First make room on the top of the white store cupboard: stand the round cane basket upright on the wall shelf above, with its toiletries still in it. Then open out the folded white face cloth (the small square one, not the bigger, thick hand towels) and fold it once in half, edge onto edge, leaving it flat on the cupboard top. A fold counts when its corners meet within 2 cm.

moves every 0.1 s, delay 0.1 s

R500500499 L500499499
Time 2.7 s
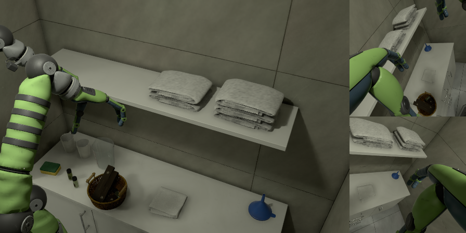C538 R441664448500600500594500534118t515472641i523610644m506610644e401675371 L399664485500600500406500466118t515527641i523390644m506390644e318681457

Le499500505
Le497501512
R500499499 L500500499e495502519
Le495502523
Le496502524
Le497502525
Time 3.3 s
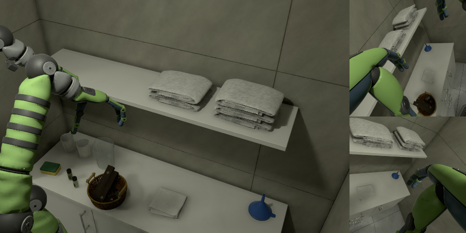C538 R441664448500600500594500534118t515472641i523610644m506610644e401675371 L399664485500600500406500466118t515527641i523390644m506390644e317682462

Le498502525
Le499502524
Le500502524
L502504500500498500500t500497501i500503500m500503500e497503519
L507523504502492499500t500492502i500509500m500509500e485508506
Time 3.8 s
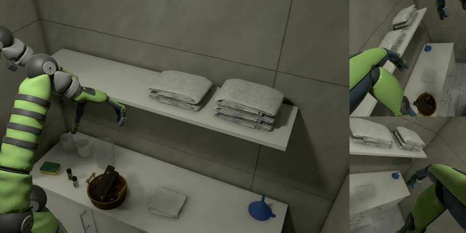C538 R441664448500600500594500534118t515472641i523610644m506610644e401675371 L399664485500600500406500466118t515527641i523390644m506390644e316682472

L514544508503486498500t500490502i500512500m500512500
L519561511504481497500t500491503i500512500m500512500
L520567513505479497500t500490501i500512500m500512500
L521569514505478496500t500490500i500512500m500512500
L521569514505477496500t500494499i500512500m500512500
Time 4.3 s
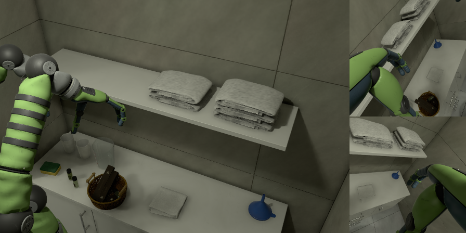C538 R441664448500600500594500534118t515472641i523610644m506610644e401675372 L404681488502600503413503450094t515515645i523406644m506406644e308687470

L521569514505477496500t500496499i500512500m500512500
L521569514505478496500t500497498i500512500m500512500
L522570514505478496500t500491500i500505500m500505500
L522570514505478496500t500491501i500505500m500505500
L522570514505478496500t500491501
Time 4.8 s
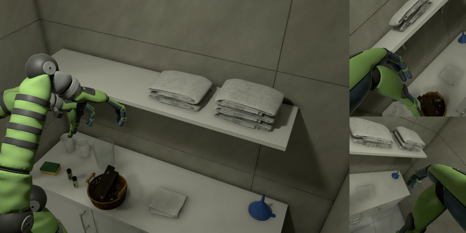C538 R441664448500600500594500534118t515472641i523610644m506610644e401675372 L412708495504599511433511426068t515507644i523424644m506424644e303689456

L522569514505478496500t500489501
L521569514505478496500t500496501i500504499m500503499
L521569514505478497500t500486503i499510498m500506499
L519569513505478497500t500499500i500499500m501500500
L518568511505478497500t500491501i500502500m500501500e558483476
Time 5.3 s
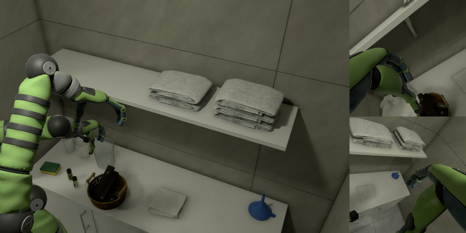C538 R441664448500600500594500534118t515472641i523610644m506610644e401675372 L421736501504598519460519410048t515493647i523431643m506429643e314685443

L514562508505480497500t500503499i501494501m500497501e559486478
L512555506506483498500e560491473
L510551504506484498500e563496467
L508553503507484499500m500499500e572501461
L507559502507482499500e580503468
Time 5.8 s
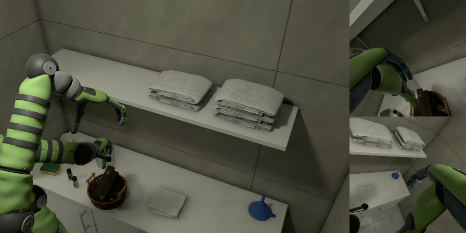C538 R441664448500600500594500534118t515472641i523610644m506610644e401675372 L427761505501596527486527405049t515491646i523427644m506427644e338679432

L506563501509481500500e587506477
L505565500509480500500e593516476
L504567498510480501500e598531466
L502568496511480501500e600547457
L500570495512480502500e599559458
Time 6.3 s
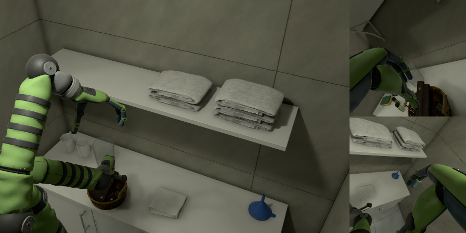C538 R441664448500600500594500534118t515472641i523610644m506610644e401675372 L429785506492592538511539408050t515491646i523427644m506427644e373684419

L499571495512480502500e594567465
L499572495511479502500e587573475
L499569495511480502500e578573484
L498552497508485502500e555555493
L498530498504491501500e530531499
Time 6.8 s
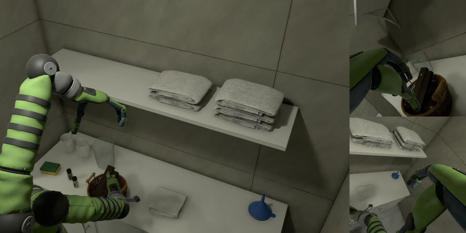C538 R441665447500600500594500534118t515472641i523610644m506610644e401675372 L429813505477584549533555423050t515491646i523427644m506427644e411711404

hold
hold
hold
hold
hold
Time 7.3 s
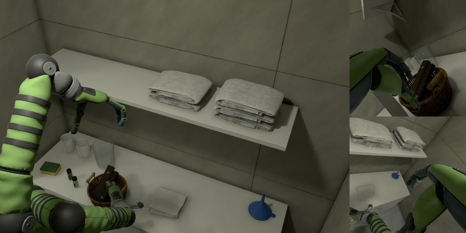C538 R441664447500600500594500534118t515472641i523610644m506610644e401675372 L428821505472582551539558428050t515491646i523427644m506427644e418719404

hold
L499498500
hold
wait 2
L497511503
L496522506
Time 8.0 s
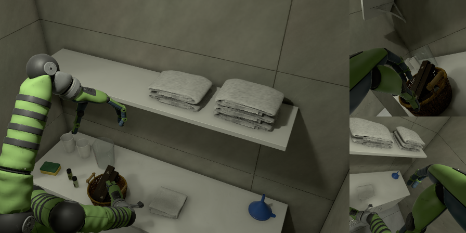C538 R441664447500600500594500534118t515472641i523610644m506610644e401675372 L428820505472582550539557428050t515491646i523427644m506427644e418719404

L496531508e522528499
L497532509500501499500e522529500
L497530508e520527501
L496528507e517526501
L496526506e515525501
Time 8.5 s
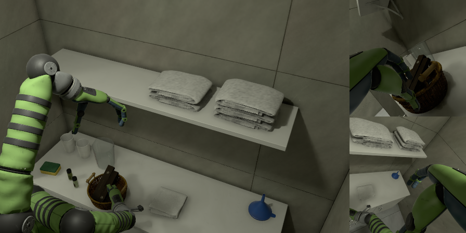C538 R442665448500600500594500534118t515472641i523610644m506610644e401675371 L428831508473582551538558428050t515491646i523427644m506427644e425728404

L495525505e514524502
L496524505e514522503
L496523505e514518507
L497517503e511512507
hold
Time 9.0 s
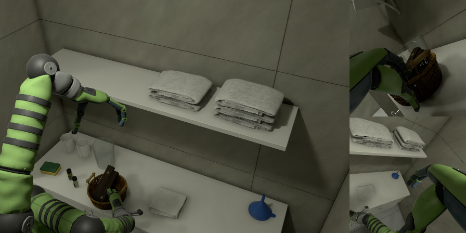C538 R442664447500600500594500534118t515472641i523610644m506610644e401675371 L426841510473582551539557428050t515491646i523427644m506427644e431737404

hold
hold
hold
hold
Lt500496500i500505500m500505500
hold
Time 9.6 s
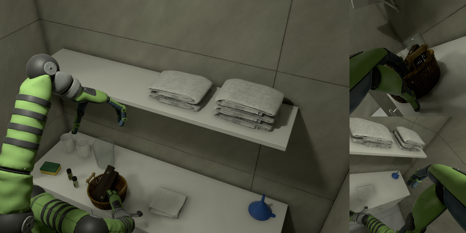C538 R442665447500600500594500534118t515472641i523610644m506610644e401675371 L426844510473582551539557428049t515491646i523427644m506427644e433739406

Lt500496500i500505500m500505500
Lt500495500i500505500m500505500
Lt499495500i500505500m500505500
Lt499495500i500505500m500505500
Lt500495500i500505500m500505500
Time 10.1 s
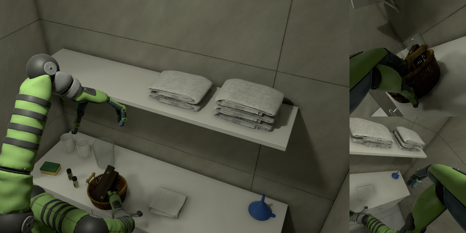C538 R442664447500600500594500534118t515472641i523610644m506610644e401675371 L426844510473582551539557428033t515483647i523436644m506436644e433739406

Lt500495500i500505500m500505500
Lt500495500i500505500m500505500
Lt500495500i500505500m500505500
Lt500495500i500505500m500505500
Lt500495500i500505500m500505500
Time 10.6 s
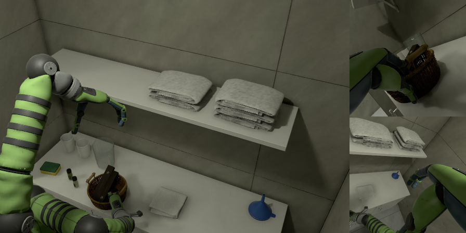C538 R441664447500600500594500534118t515472641i523610644m506610644e401675371 L426844510473582551539557428017t515476647i524444644m506444644e433739406

Lt500495500i500505500m500505500
Lt500496500i500505500m500505500
Lt500496500i500503500m500506500
Lt500501500i499501500m500501500
Lt501489500i498507497m500504498
Lt502477498i497514493m500507495
Lt502468496i496518491m499510494
Lt502469495
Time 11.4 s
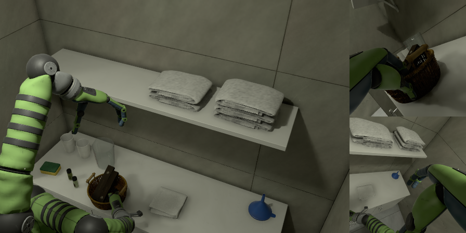C538 R441665448500600500594500534118t515472641i523610644m506610644e401675371 L426844510473582551539557428004t515469647i523450644m506450644e433739406

Lt503469495i496518491m499511494
hold
hold
hold
Le502496507
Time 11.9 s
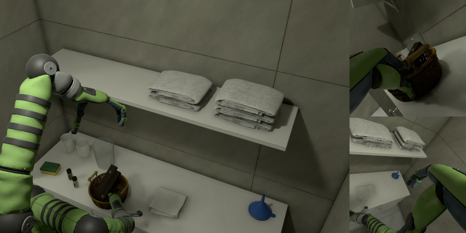C538 R441664447500600500594500534118t515472641i523610644m506610644e401675371 L426844510473582550539557427003t513468646i523451643m506449644e433739406

Le505491514
L499498500e506486519
L497485500e497480509
L495468498e484470500
L493453497501501500500e473460495
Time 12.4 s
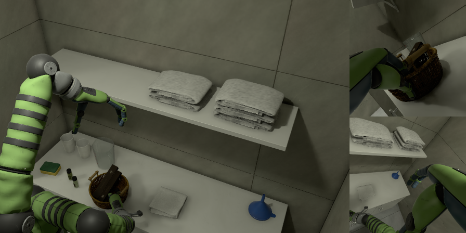C538 R442665448500600500594500534118t515472641i523610644m506610644e401675371 L426843510473582550539557427003t513468646i523451643m506449644e434735410

L492445496t506469495i496516492m499512493e467454496
L491444497e464452499
L491444497501501501500e462453500
L491443496e457453501
L491442494e452453502
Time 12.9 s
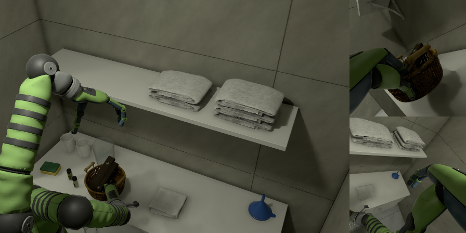C538 R441664447500600500594500534118t515472641i523610644m506610644e401675371 L423823509474582550538557427003t513468646i522451643m505449644e422717409

L489439492501501500500e445453504
L487437490e439453506
L486435488e432454509
L485433486502501501500e426457512
L484431484e421461515
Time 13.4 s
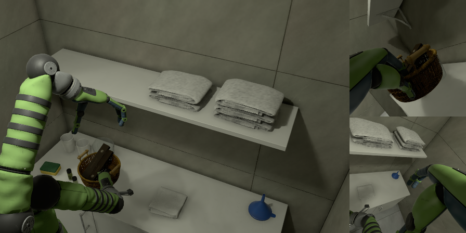C538 R441665448500600500594500534118t515472641i523610644m506610644e401675371 L419799506475582551537557426003t513468646i522451643m505449644e399696412

L483429482e418462524
L483428482501501500500t507469496e418467531
L483429482e420477526
L482429483501501501500e423488518
L481429484501502501500e427496513
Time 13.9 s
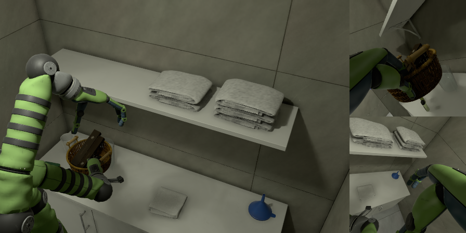C538 R441664448500600500594500534118t515472641i523610644m506610644e401675371 L413771500476582551536557426003t513468646i522451644m505449644e365681423

L480428486502503501500e429500514
L479428490502504501500
L477429494502505501500
L475429497501507501500
L474429500501508501500
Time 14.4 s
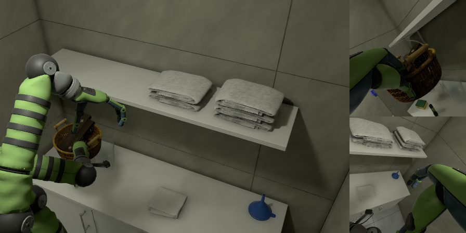C538 R441664448500600500594500534118t515472641i523610644m506610644e401675371 L405743495478582553532557424003t514468646i522451644m505449644e336681429

L472429502501510501500
L472429504502510501500
L471429505502511500500
L471429506502511500500
L472430506501511500500
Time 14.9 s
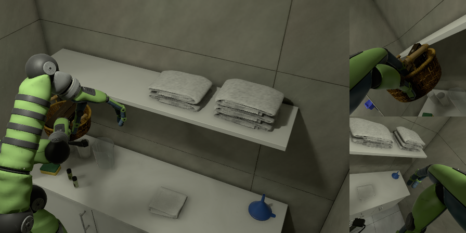C538 R441664448500600500594500534118t515472641i523610644m506610644e401675371 L395715496485582555522557421003t514468646i522451644m505449644e313688434

L474434510501510501500
L478438514501510501500
L485447523502509501500e488503521
L492456530502508500500e494499523
L501468541502506500500
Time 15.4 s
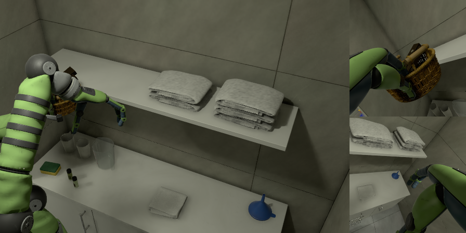C538 R441664448500600500594500534118t515472641i523610644m506610644e401675371 L386689501493582556510557418003t514468646i522451644m505449644e302692441

L508478550501505500500
L515488558501504500500
L519494564501504500500
L522498568502504500500
L524500570502504500500
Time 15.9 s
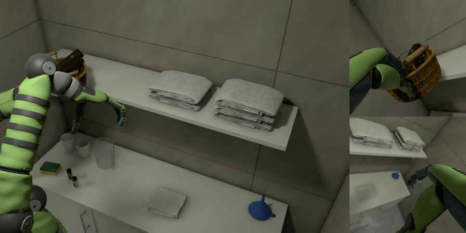C538 R441664448500600500594500534118t515472641i523610644m506610644e401675372 L389680521498582557504557418003t514468646i522451644m505450644e305689451

L524501570
L524501570501503500500
L524501569501503500500
L523502567501504500500
L520506558
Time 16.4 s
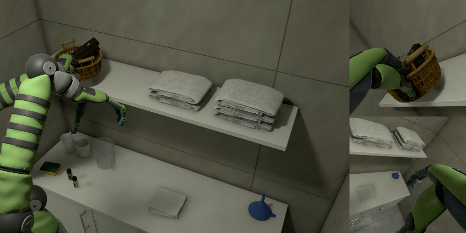C538 R441664448500600500594500534118t515472641i523610644m506610644e401675372 L399680549500582557500557418003t514468646i522451644m505450644e314683462

L516512546502502499500
L510520528
L505527513502501499500
L501523503
L500514499
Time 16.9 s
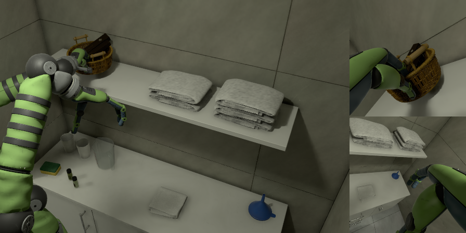C538 R441664448500600500594500534118t515472641i523610644m506610644e401675372 L405686567501582557498557418003t514468646i522451644m505450644e321680469

hold
hold
hold
hold
hold
